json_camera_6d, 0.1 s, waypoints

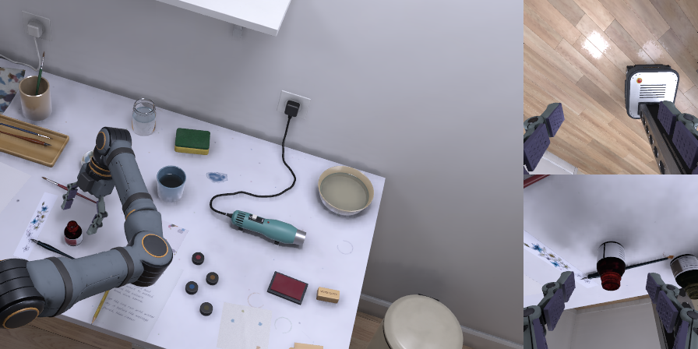R -441 104 1781, -45 78 43, 72 61 -34, 85. L -1086 202 1291, -15 61 77, 86 -30 41, 106. Camera 2336, 15 -61 -78
{"right": {"position": [-0.441, 0.104, 1.781], "rotation": [0.528, -0.154, 0.835, 0.717, 0.607, -0.342], "gripper": 0.085}, "left": {"position": [-1.086, 0.202, 1.291], "rotation": [-0.487, -0.727, 0.484, 0.861, -0.305, 0.408], "gripper": 0.106}}

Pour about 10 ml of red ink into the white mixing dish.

{"right": {"position": [-0.457, 0.135, 1.801], "rotation": [0.530, -0.164, 0.832, 0.720, 0.606, -0.339], "gripper": 0.068}, "left": {"position": [-1.086, 0.202, 1.291], "rotation": [-0.486, -0.728, 0.483, 0.861, -0.305, 0.407], "gripper": 0.106}}
